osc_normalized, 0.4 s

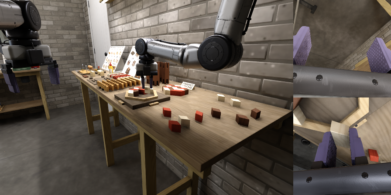R 423 -312 91, 0 1 -100, -82 -57 0, 24. L 517 106 178, 0 0 -100, 0 -100 0, 94. Base. Camera 0 294 274, 55 -78 -31, -82 -57 -3

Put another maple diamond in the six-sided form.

[0.316, -0.189, -0.009, -0.009, 0.002, 0.052, 1.00, 0.000, 0.000, 0.000, 0.000, 0.000, 0.000, -1.00, 0.000, 0.000, 0.000]
